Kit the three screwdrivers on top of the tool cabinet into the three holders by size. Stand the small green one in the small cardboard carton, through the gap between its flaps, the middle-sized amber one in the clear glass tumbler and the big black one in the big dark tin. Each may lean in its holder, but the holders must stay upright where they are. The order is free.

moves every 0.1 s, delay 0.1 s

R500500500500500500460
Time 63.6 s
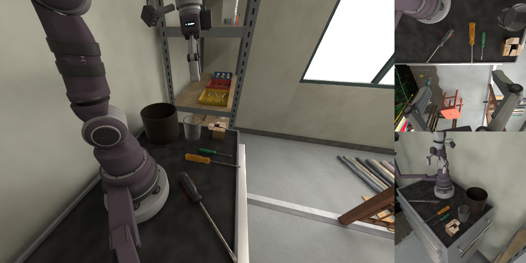C538 R500521326511599488504511599092e462490304

R500502502503500500460
R500505504508499501460
R499508506511499503461
R499510508513499503500
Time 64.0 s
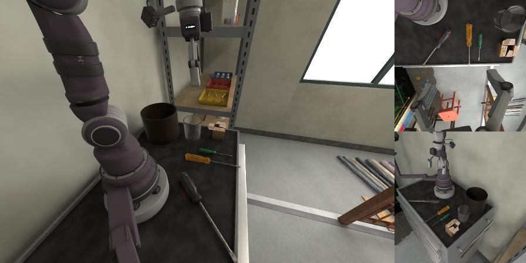C538 R500523327510599494503506600076e461489303

R498515509513499503500
R498521510513500503500
R495532512510502503500
R493545515506504503500
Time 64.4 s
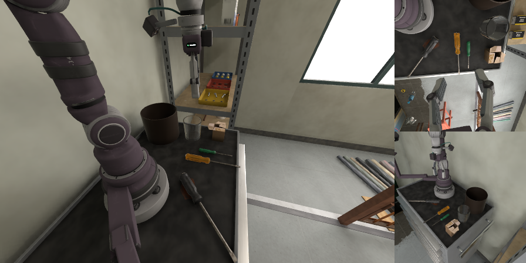C538 R500529330506599510503490599049e458489300

R490556515500505501500
R488561513495506497500
R486562510490505493500
R486560507488504490500
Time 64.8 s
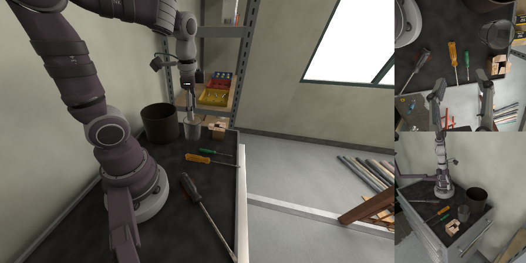C538 R496549335506599509509490599049e457489301

R487556506488504486500
R488553507490504483500
R490550506492504479500e515512544
R493546503494505476500
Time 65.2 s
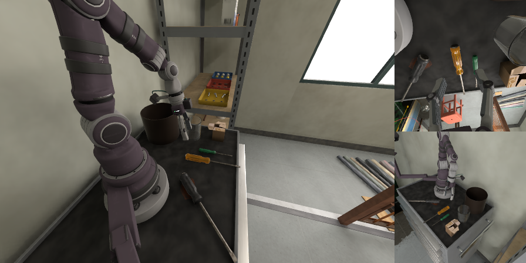C538 R491572338527596492515504599049e465491314

R497537497497506476500
R501527492500507480500
R502517492501506487500
hold
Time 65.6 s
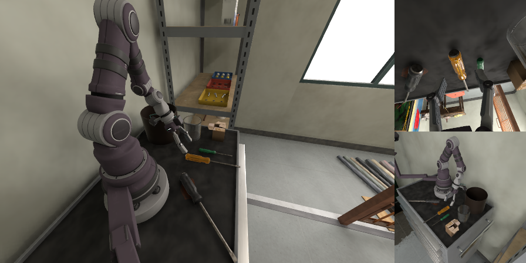C538 R491583336550586487524501597049e465499329

hold
hold
R501502500
R505509499
R510517497501500500500
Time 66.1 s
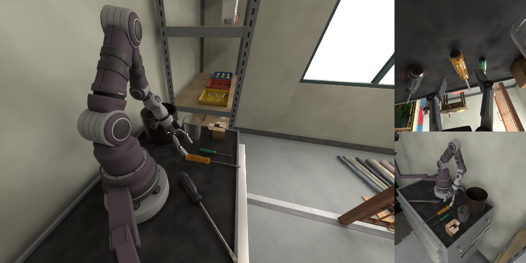C538 R491584336551585487525500597049e465500331

R512522496
R512522496
R511518497
R508513498
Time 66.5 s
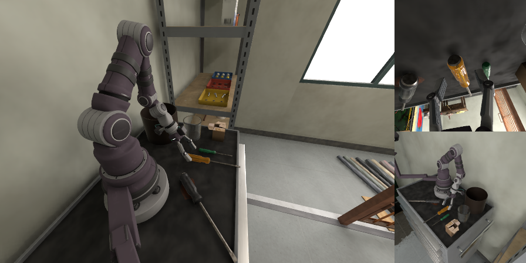C538 R495592335551585487525500597049e470507337

R505508499
R503505499
hold
hold
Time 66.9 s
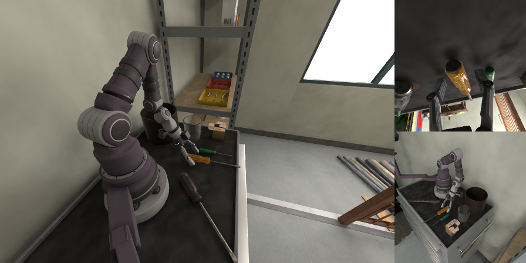C538 R497595334551585487525500597049e471509338

hold
R500500500500500500460
R500500500500500500460
R500500500500500500460
hold
R500500500500500500460
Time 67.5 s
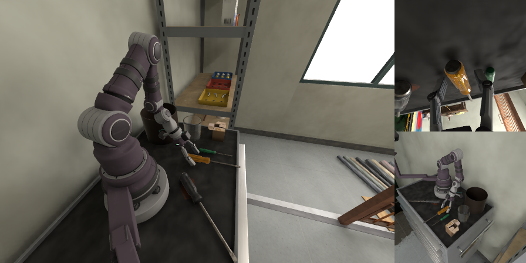C538 R497595334551585487525500597044e471509338

R500500500500500500463
hold
hold
hold
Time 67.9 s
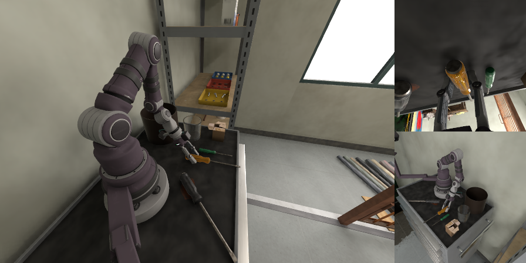C538 R497595334551585487525499597024e471509338

hold
R500491501
R501480504501501500500
R502469510506506499500
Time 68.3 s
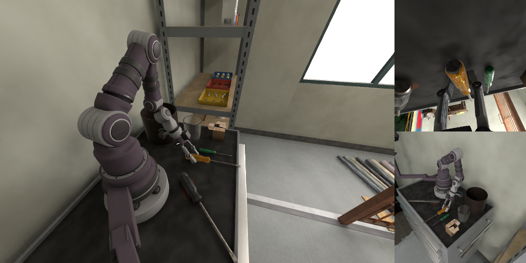C538 R497593334551585487525499597024e471509337

R503462515512510499500
R502462518516512499500
R501466517516511499500
R500478512511507499500
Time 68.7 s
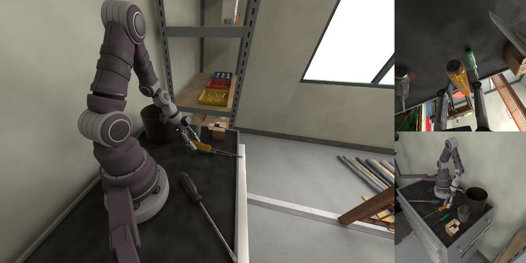C538 R498579340550586495537483591024e467496325

hold
hold
hold
hold
R498486508507504501500
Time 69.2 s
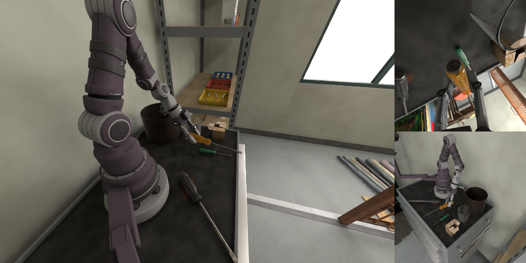C538 R498577342551586498540479589024e466495323

R496473518514508502500
R495461530520511503500
R494456539523512505500
R492454545523513507500
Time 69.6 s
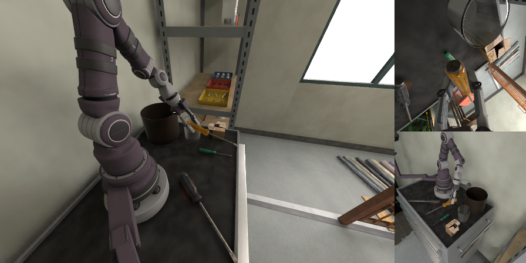C538 R497567349549587508549465580024e463492317

R490455548523513508500
R487457550522513510500
R485459550522513512500
R482463549520513514500
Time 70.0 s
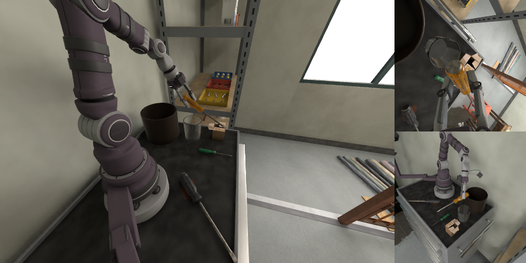C538 R493551366542587525565452559024e461491313

R480466547520514516500
R478471546519517519500
R478477544519520521500
R482488534516520520500
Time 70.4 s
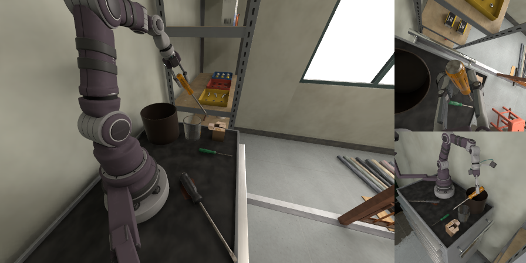C538 R485539383530587539584457533024e462493318

R488498522513518517500
R494502511508512511500
R498502505
hold
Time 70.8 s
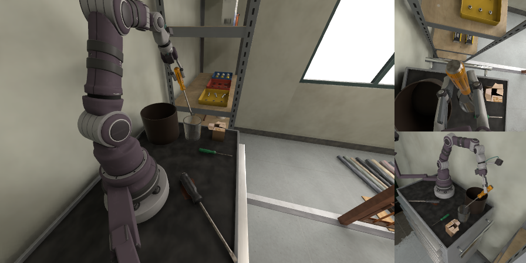C538 R481537391522586546595470510024e464495322

hold
hold
R502509497
R504519494
R506530491
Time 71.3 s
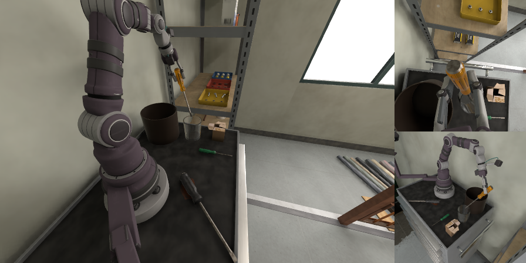C538 R482539390522586547595471509024e465495322

R507536489
R507538488
R506536488
R505529490
